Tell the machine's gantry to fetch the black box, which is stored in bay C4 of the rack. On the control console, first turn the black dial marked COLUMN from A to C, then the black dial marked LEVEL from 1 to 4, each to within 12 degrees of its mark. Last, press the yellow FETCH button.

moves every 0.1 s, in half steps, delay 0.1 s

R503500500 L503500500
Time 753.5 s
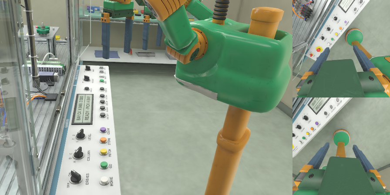C526 R512560488500600500558500581080e542518525 L485553430499600499559501581080e510508389

R503506500 L503504500
R503520500e500518500 L503518500e500518500
R504536502e500536500 L503536500e500536500
R503546500e500546500 L503546500e499546498
R503548500e498546501 L503548500e498546497
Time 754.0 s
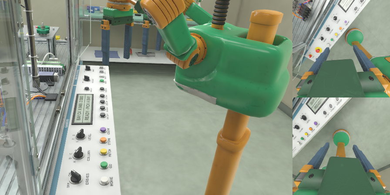C526 R512566488500600500558500581080e542522525 L485559430499600499559501581080e510512389

R503546500e498544501 L503546500e499544498
R503536500e500540497 L503536500e500540500
R504520499e501528494 L504520502e501530504
hold
hold
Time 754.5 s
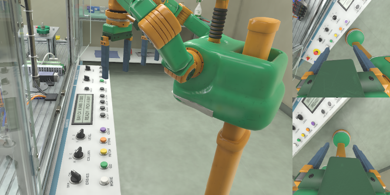C526 R512575488500600500558500581080e542533525 L485569430499600499558501581080e510523389

hold
hold
hold
L492506493500480500495
L482516486500458500487
L471532482500438500500
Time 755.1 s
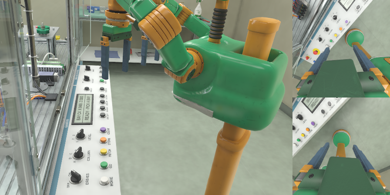C526 R512575488500600500558500581080e542533525 L484569429499600499554501584076e510523389

L464548479498424501491
L462560476498416501500
L465568476500414503491
L466572478500414503500
L466574478500414503492e488500507
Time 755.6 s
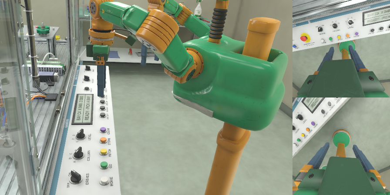C526 R512575488500600500558500581080e542533525 L474583424500600499487501599049e509526388

L465576476500414503500
L465580476500414503491
L467584480500414503500
L472586483500416503500
L475590484500430503500
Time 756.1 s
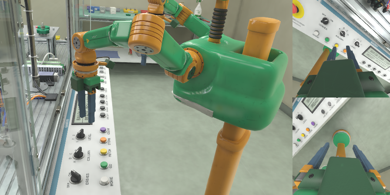C526 R512575488500600500558500581080e542533525 L464605419502600499420502559032e502528390

L476590485500448503500
L484570489500472503500
L492542496
R504500502 L500520500
L503504500500500503500
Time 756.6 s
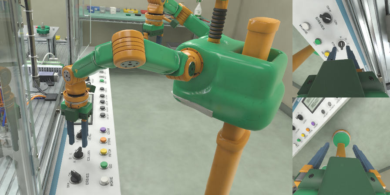C526 R511575488500600500558500581080e542533525 L458625416502600499403502523032e494538391

hold
hold
hold
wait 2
L506498501
hold
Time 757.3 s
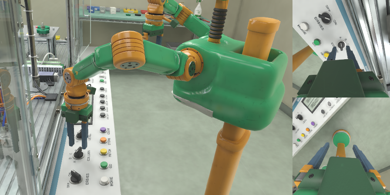C526 R511575488500600500558500581080e542533525 L458625416501600499403501523032e494538391

hold
L503500500
hold
L501506502500500500496
L501516502500498500500e492506506
L501524502498498501494
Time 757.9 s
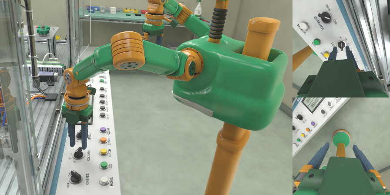C526 R512575488500600500558500581080e542533525 L458627416501600499403502523028e494538391

L501524502
L501520502501500502494
L503516500
L503510500
hold
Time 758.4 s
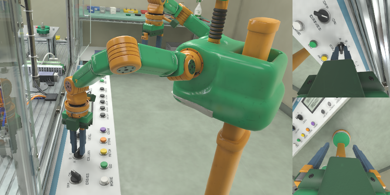C526 R512575488500600500558500581080e542533525 L458632416501600499403501523016e492541392

hold
hold
L503498500500500500484
hold
hold
hold
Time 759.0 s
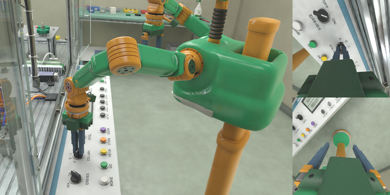C526 R512575488500600500558500581080e542533525 L458633416501600499403501523009e492542392

L503498500500514500500
L503498500500538500500
L503498500500564500500
L503498500500584500500
L503498500500594500500
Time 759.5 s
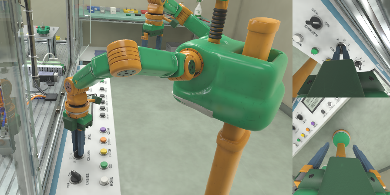C526 R512575488500600500558500581080e542533525 L458633416501600499412501548009e492543391

L504498502500598500500
L504498502500600500500e502506496
L504498502500598500500
L504498502500590500500
L504500502500574500500
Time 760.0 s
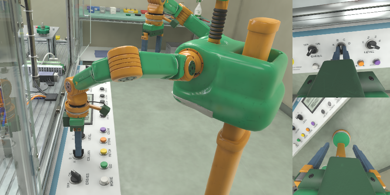C526 R511575488500600500558500581080e542533525 L459633415499600498493502600009e493545389

L504500502500550500518
hold
R503500500 L503498500500504500500
hold
hold
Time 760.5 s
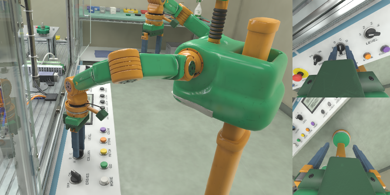C526 R512575488500600500558500581080e542533525 L459633415499600499523501597027e493547388

hold
L503500500
hold
hold
L504484499
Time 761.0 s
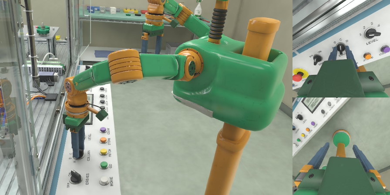C526 R512575488500600500558500581080e542533525 L459633415499600499523501597027e493547388

L503470500501498502500
L500466507500484500500
L499470516500466500500e496484511
L497476530500440500500
L494482545500416500500
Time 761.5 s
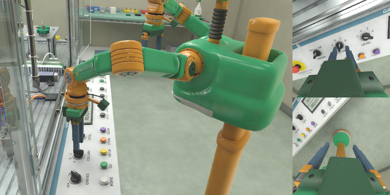C526 R512575488500600500558500581080e542533525 L458626418499600499504501600027e494542389

L490490557500404500500e469480546
L489498566501398502500
L492502569503398500500
L494502565504402502500
L495506554504412502500
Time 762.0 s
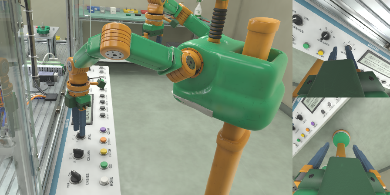C526 R511575488500600500558500581080e542533525 L455624435501600497423503564027e486537403

L497514540504426502500
L498520521503454500500
L500522507503480500500
L501522502
L503520500
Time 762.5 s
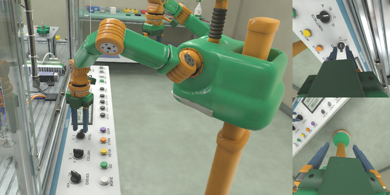C526 R511575488500600500558500581080e542533525 L453629442501600499403502523027e482537413

L501514502501500502500
L501508502
hold
L502500499
hold
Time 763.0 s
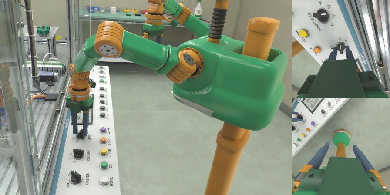C526 R512575488500600500558500581080e542533525 L453632442501600499403501523027e481538414

L503500500
L503500500500500500488
L503498498e499498506
L505498496
hold
